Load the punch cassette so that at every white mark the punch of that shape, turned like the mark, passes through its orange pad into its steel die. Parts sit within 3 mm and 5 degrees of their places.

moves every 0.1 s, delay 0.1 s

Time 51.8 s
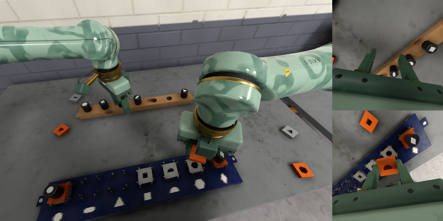C549 R514586284501600500599499488039e585532301 L459588333501600499426501568053e400524293 E500549

R462525491500471501500 L484506538501487501500
R474526494500480501500 L487509530501490501500
R486524497500489501500 L492511520501493500500
R494517498500496501500 L496509511
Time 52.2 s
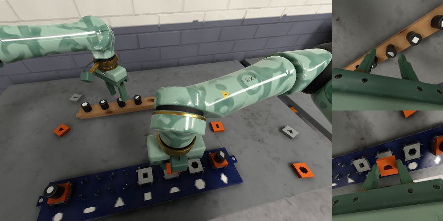C549 R503596281501600500598499519039e572536305 L453592347500600499417501556053e403528296 E500549

R498508499500499501500
hold
L501500499
hold
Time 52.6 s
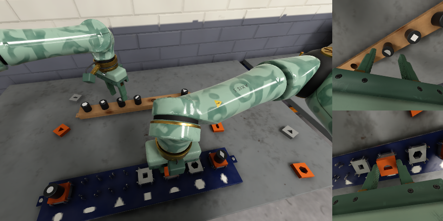C549 R502599281500600500598500520039e572538305 L452593348500600500417500555053e403529296 E500549

hold
hold
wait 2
R500502499 L500503499
R500505499500499500500 L499508499
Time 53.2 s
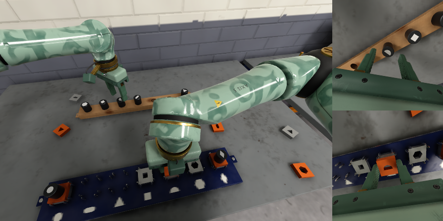C549 R502599281500600500598500520039e572538305 L452594348500600500417500555053e403529296 E500549

R500507500 L499513499
R500508500 L500517500
R500507499 L500516500
R500506499 L500512499
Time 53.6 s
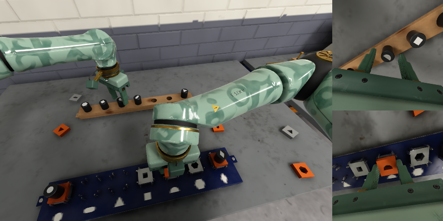C549 R502602281500600500598500521039e571540305 L452600348500600500417500555053e403532296 E500549

L500506499
hold
hold
hold
R500500499500500500520 L500499499500499500469
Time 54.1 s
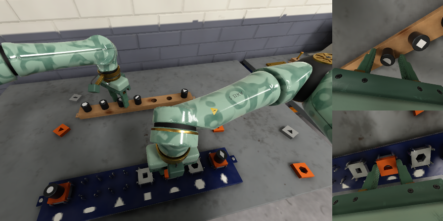C549 R502603281500600500598500521039e571541305 L452602348500600500417500555053e403534297 E500549

hold
hold
hold
R500495500 L500496500
